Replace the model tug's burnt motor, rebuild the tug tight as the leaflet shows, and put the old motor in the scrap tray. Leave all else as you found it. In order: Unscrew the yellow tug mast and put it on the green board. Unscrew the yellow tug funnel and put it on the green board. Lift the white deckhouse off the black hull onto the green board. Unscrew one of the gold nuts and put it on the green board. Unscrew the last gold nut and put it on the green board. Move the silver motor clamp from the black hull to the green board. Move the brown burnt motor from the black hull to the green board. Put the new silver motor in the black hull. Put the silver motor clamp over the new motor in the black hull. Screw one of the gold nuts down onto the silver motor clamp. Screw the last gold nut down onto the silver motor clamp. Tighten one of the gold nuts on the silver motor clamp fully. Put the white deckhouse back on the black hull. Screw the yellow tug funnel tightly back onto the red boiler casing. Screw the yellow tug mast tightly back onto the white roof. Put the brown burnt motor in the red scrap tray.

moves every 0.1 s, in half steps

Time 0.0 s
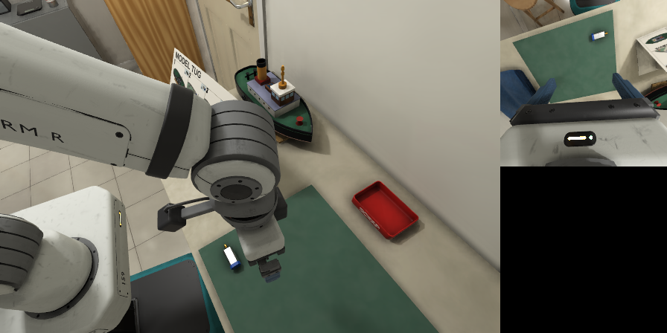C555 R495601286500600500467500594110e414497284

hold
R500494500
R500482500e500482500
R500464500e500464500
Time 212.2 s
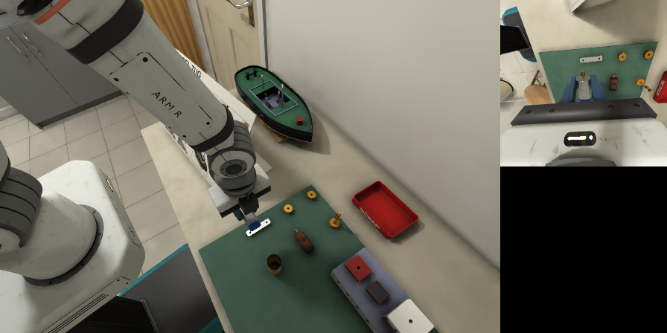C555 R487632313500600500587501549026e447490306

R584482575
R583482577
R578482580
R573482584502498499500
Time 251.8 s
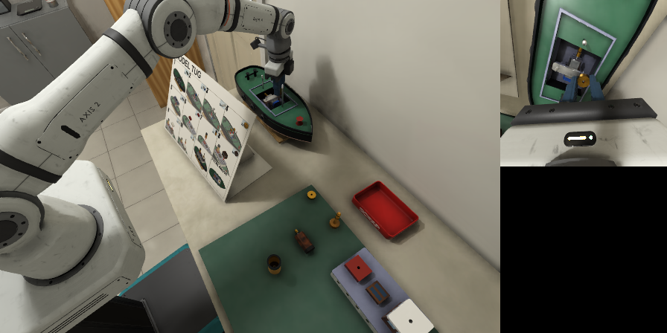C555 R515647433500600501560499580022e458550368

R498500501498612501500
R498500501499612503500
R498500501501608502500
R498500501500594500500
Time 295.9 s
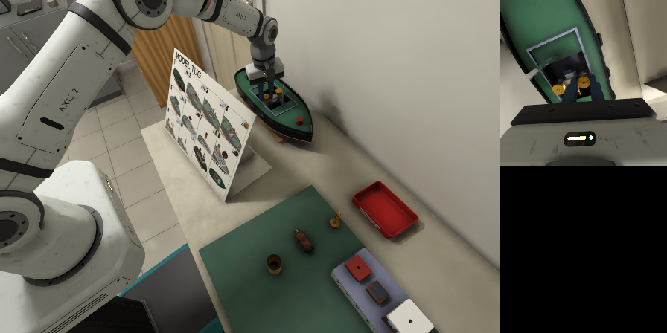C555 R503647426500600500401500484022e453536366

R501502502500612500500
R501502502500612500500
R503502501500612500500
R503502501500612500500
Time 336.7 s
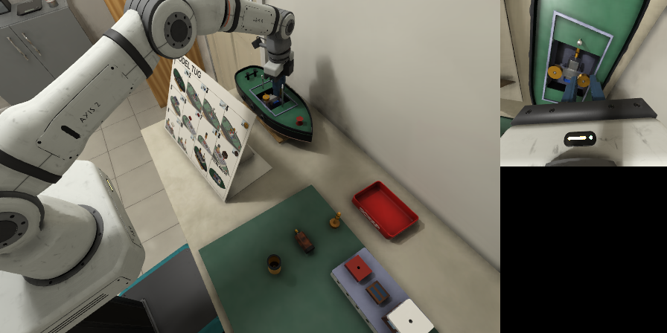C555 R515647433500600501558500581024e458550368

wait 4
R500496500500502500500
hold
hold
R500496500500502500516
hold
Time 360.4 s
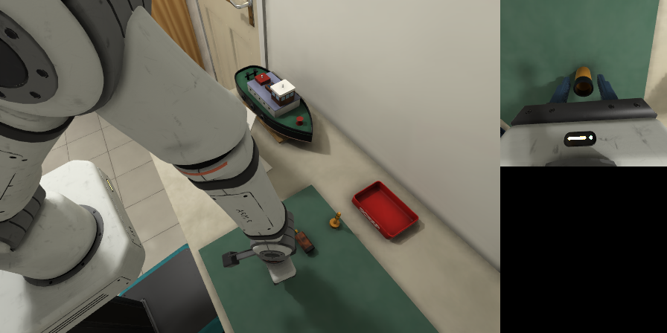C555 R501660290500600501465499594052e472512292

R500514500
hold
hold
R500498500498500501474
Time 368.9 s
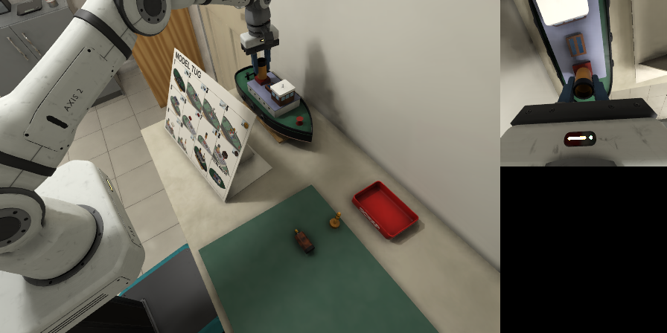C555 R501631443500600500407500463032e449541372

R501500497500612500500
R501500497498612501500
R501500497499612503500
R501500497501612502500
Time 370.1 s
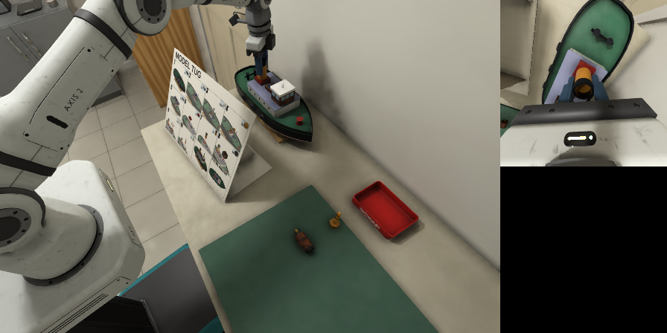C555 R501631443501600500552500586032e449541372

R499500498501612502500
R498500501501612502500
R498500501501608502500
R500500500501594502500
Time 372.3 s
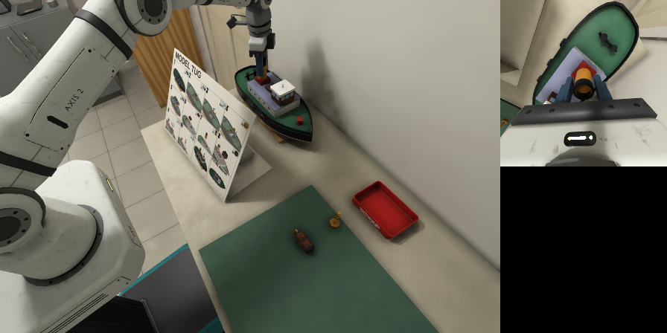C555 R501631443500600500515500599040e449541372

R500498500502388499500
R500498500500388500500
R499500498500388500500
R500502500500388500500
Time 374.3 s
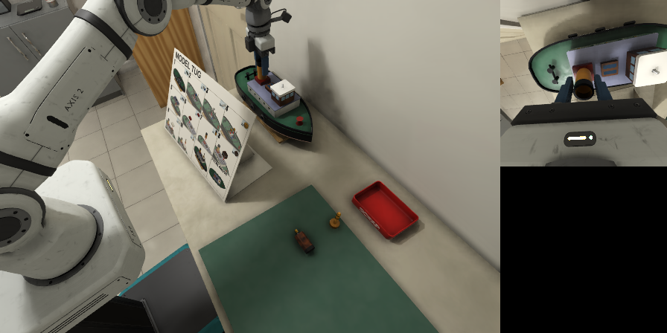C555 R501631443500600500541501409040e449541372

R500500500
R500500500500500500486
hold
hold
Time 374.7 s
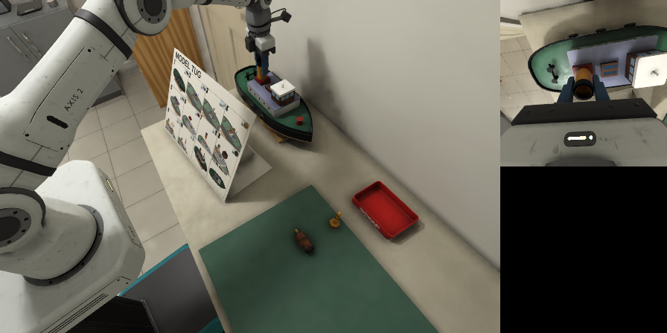C555 R501631443500600500543500410034e449541372

R499500498
R499500498500506500500
R499500498498528501493
R499500498498554501504
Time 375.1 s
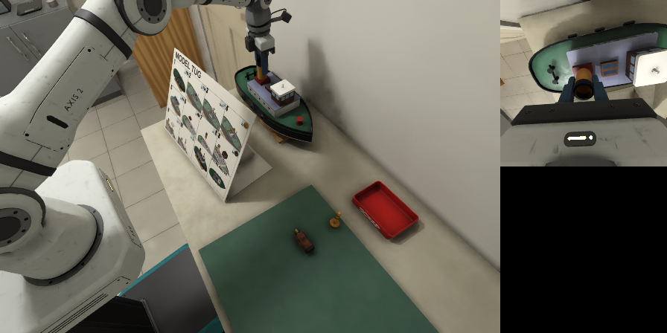C555 R501631443500600500536500407031e449541372

R499500498500582500500
R499500498500600500500
R500500500498610501500
R500500500498612501500
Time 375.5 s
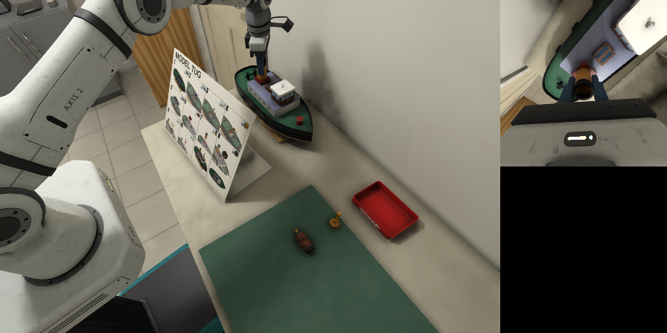C555 R501631443500600501471500404031e449541372

R500500500498612501500
R500500500498612501500
R500500500498612501500
R500500500498612501500
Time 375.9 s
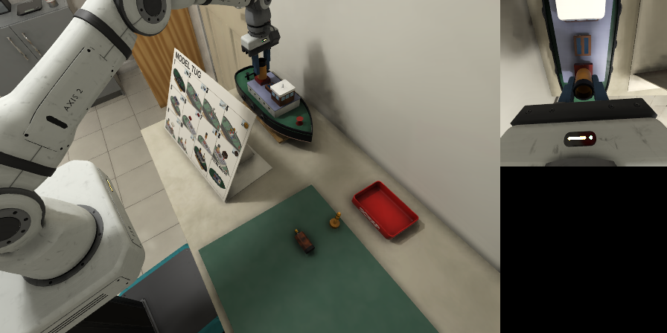C555 R501631443500600500411500454031e449541372

R500500500498612501500
R500500500499612503500
R500500500499612503500
R500500500499612503500
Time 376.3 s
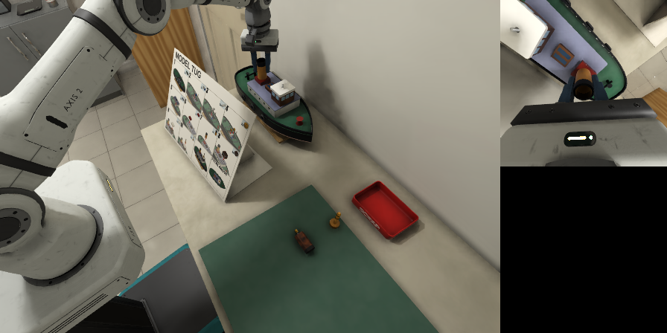C555 R501631443500600500405500531031e449541372

R500500500499612503500
R500500500499612503500
R500500500501612502500
R500500500501612502500
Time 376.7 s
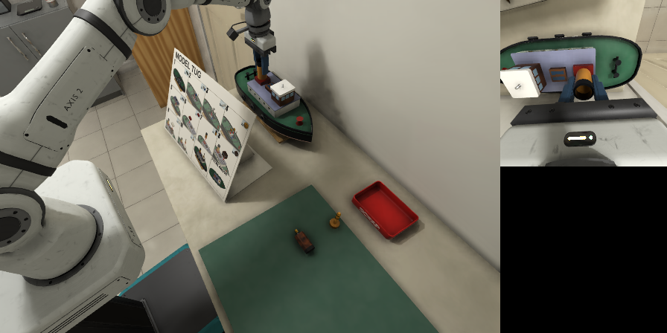C555 R501631443500600500456500590031e449541372

R500500500501612502500
R502500499501612502500
R502500499501612502500
R502500499500612500500
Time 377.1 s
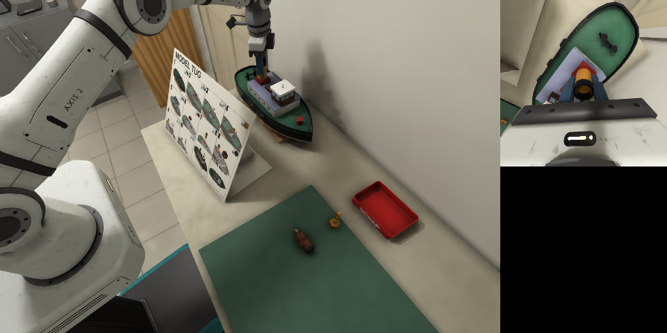C555 R501631443500600500533500594031e449541372

R502500499500612500500
R502500499500612500500
R502500499500612500500
R501500497500610500500
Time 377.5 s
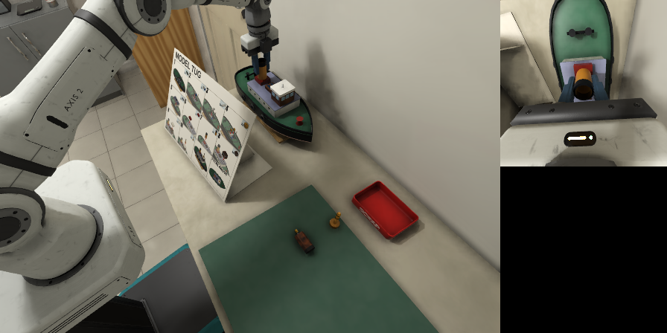C555 R501631443500600500591500542031e449541372

R501500497500594500500
R501500497500574500514
R499500498500542500509
R499500498500516500500
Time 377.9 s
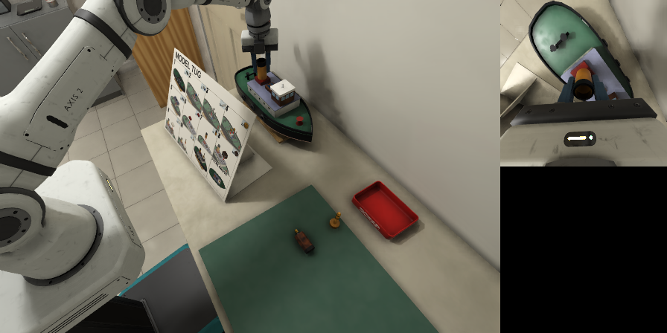C555 R501631443500600500599500490037e449541372

hold
hold
hold
R500500500500474500500
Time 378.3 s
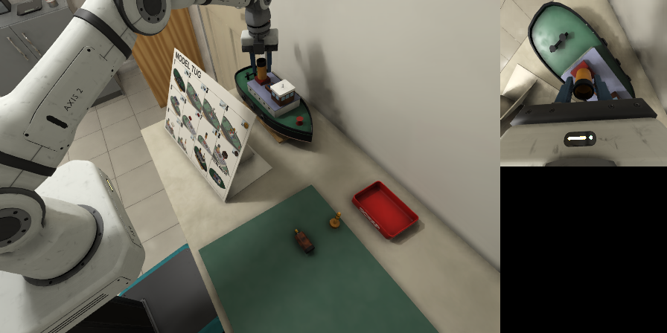C555 R501631443500600500600500490040e449541372

R500500500500444500500
R500500500500416500500
R500498500500398500500
R500498500500390500500
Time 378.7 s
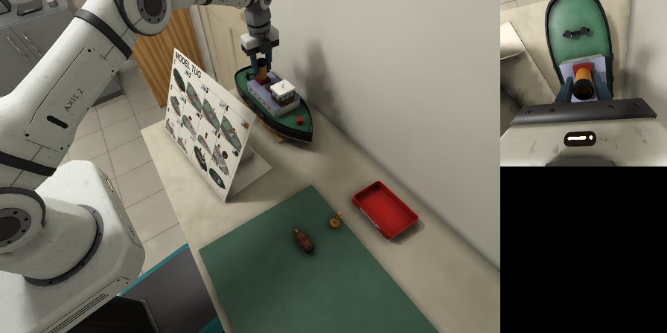C555 R501631443500600500586500550040e449541372

R500498500500388500500
R500500500500388500500
R500500500500388500500
R499500498500388500500
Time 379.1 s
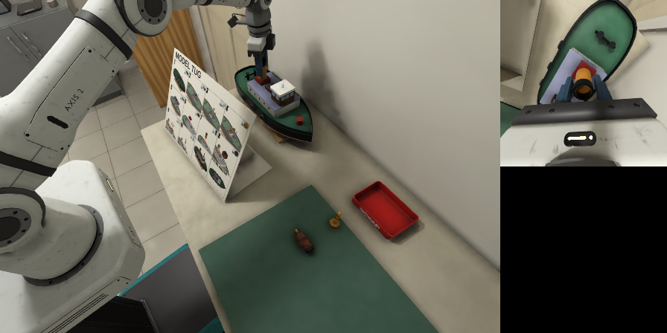C555 R501631443500600500534500594040e449541372

R499498498500388500500
R500498500501388502500
R500500500501388502500
R500500500500388500500
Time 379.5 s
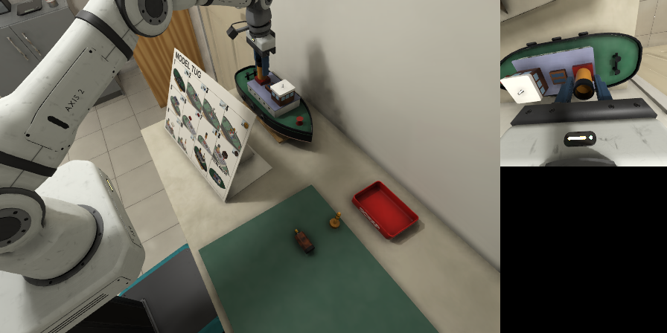C555 R501631443499600500447500585040e449542372

R500498500502388499500
R498498501502388499500
R500500500500388500500
R500500500500388500500
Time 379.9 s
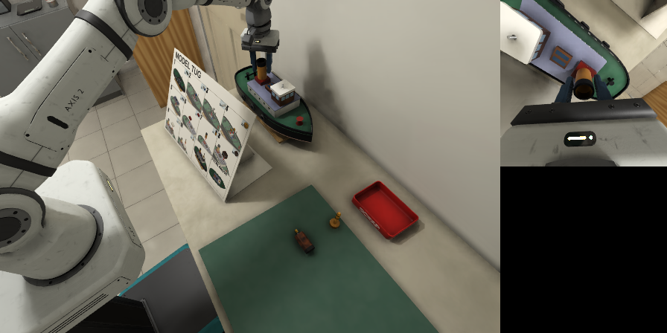C555 R501631443500600500405500531040e449541372

R500500500500388500500
R499498498502390499500
R499498498502390499500
R500500500502388499500
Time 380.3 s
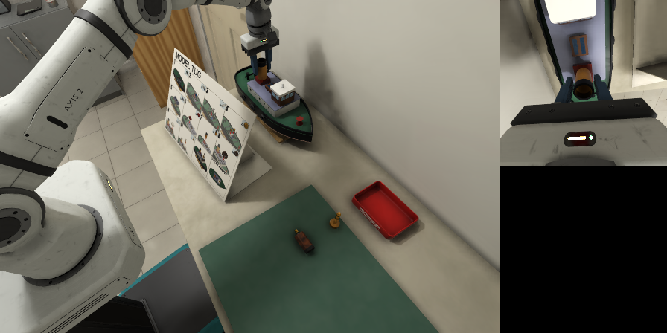C555 R501631443500600500416500446040e449541372

R500500500500388500500
R500500500500388500500
R500498500502388499500
R500500500502388499500
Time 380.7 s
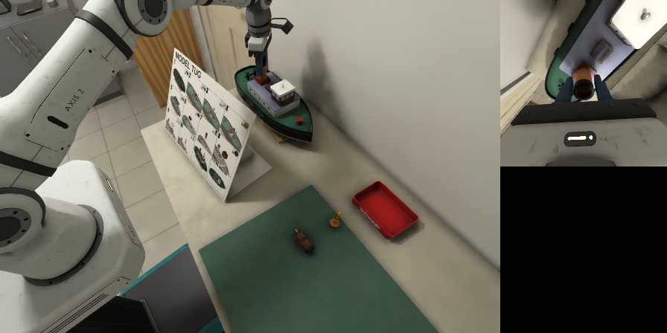C555 R501631443500600500480500402040e449541372

R500500500502392499500
R500500500500406500500
R499498498500426500500
R499498498500458500500
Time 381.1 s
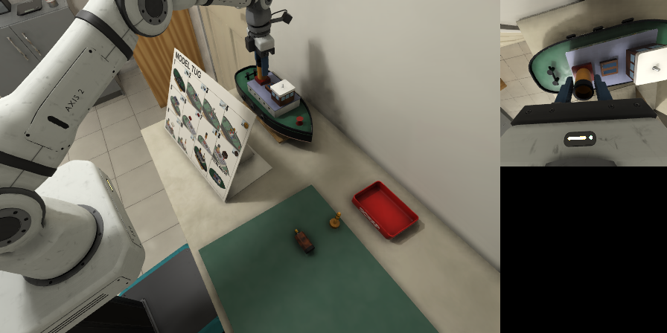C555 R501631443500600500540500409040e449542372

R500498500500484500500
R500500500
R500500500500500500486
hold
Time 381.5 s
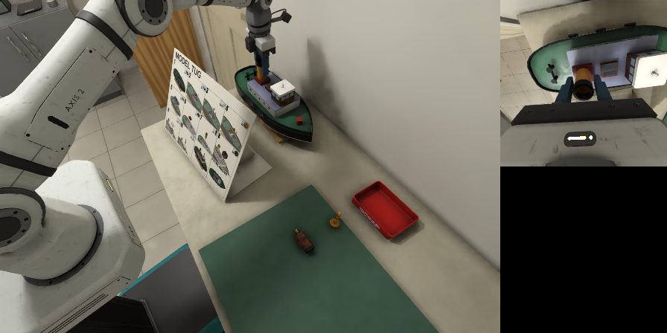C555 R501631443500600500543500410034e449542372

hold
hold
R499500498500506500500
R499500498500528500493
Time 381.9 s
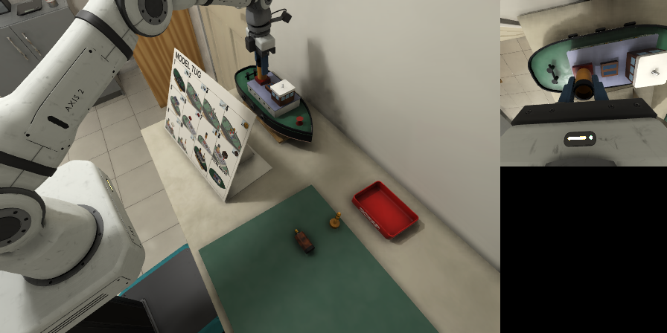C555 R501631443500600500540500408031e449542372

R499500498500554500504
R499500498500582500500
R499500498500600500500
R499500498500610500500
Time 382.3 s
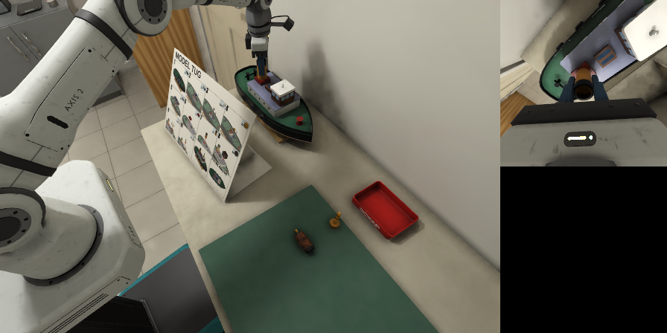C555 R501631443500600501481501402031e449541372

R500500500498612501500
R500500500498612501500
R500500500498612501500
R500500500498612501500
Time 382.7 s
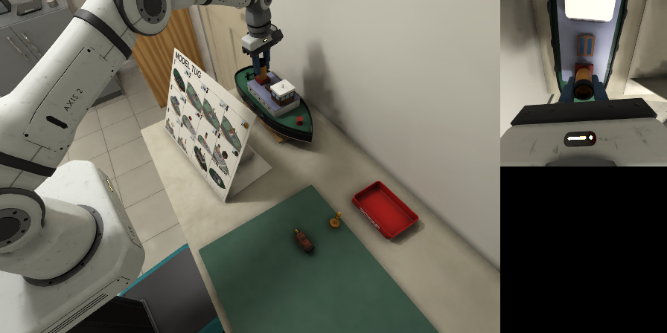C555 R501631443500600501422501437031e449541372

R500500500498612501500
R500500500498612501500
R500500500498612501500
R500500500499612503500
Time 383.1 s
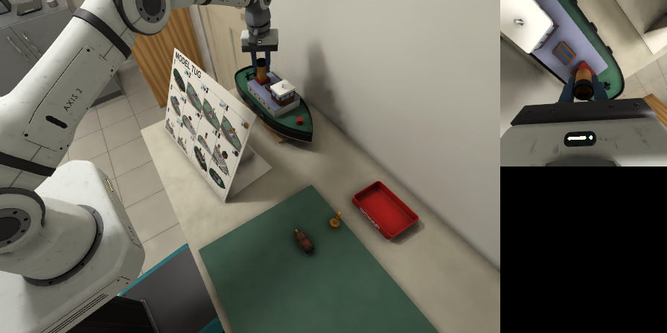C555 R501631443501600500402500521031e449541372

R500500500499612503500
R500500500499612503500
R500500500499612503500
R500500500501612502500
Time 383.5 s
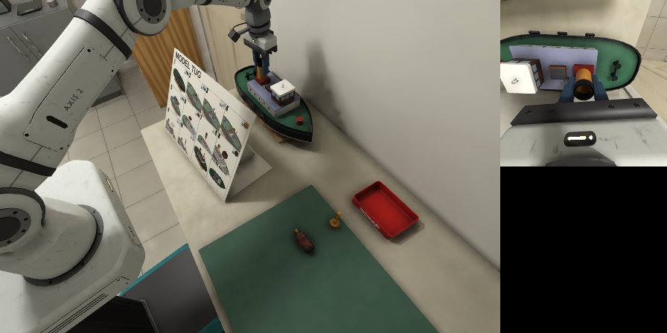C555 R501631443500600500447500585031e449541372

R502500499500612500500
R502500499500612500500
R502500499500612500500
R502500499500612500500
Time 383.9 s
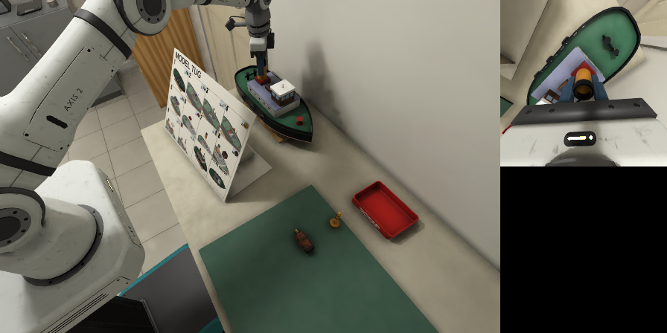C555 R501631443500600500524500597031e449541372

R502500499500612500500
R502500499498612501500
R502500499498612501500
R501500497500612500500
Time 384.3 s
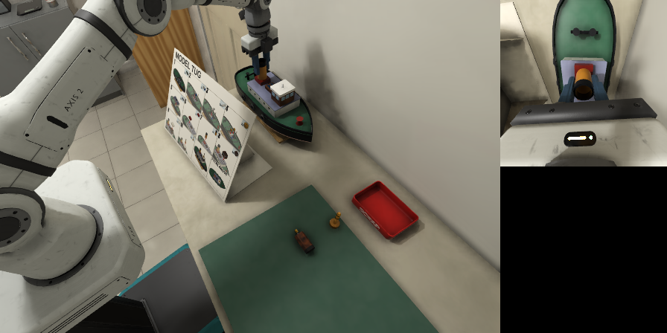C555 R501631443500600500581500559031e449541372

R501500497501610502500
R501500497501594502500
R501500497501574502515
R499500498501544502509
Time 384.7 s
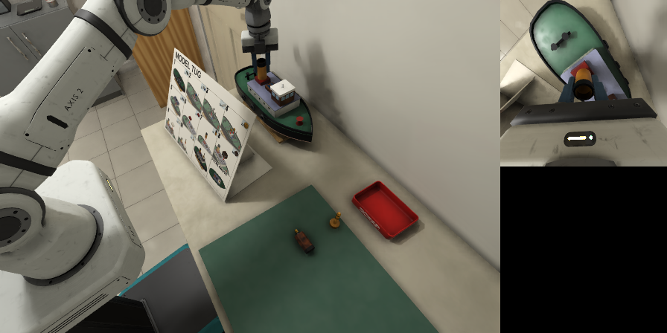C555 R501631443500600500600500496031e449541372

hold
hold
hold
hold
